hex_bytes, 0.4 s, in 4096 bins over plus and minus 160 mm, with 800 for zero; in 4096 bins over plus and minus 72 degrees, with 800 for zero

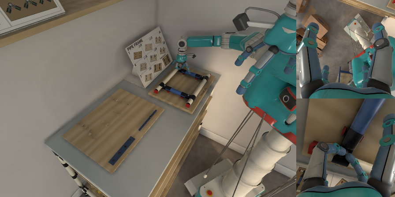R 249 768 1111, 6 100 -4, -79 2 -61, 5, tips 0 -9 111, 88 0 115, 0 10 111, -87 0 116. L 248 225 291, 0 100 0, -45 0 89, 126, tips 0 73 123, 73 0 123, 0 -73 123, -73 0 123. Base. Camera 1616, 0 70 72, 100 0 0

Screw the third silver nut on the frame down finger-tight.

80A8057E1800800800E2980079E80C8108007F980085C81B7EE8007F7800800800800800800000800800800800800800800800800800800800800800800
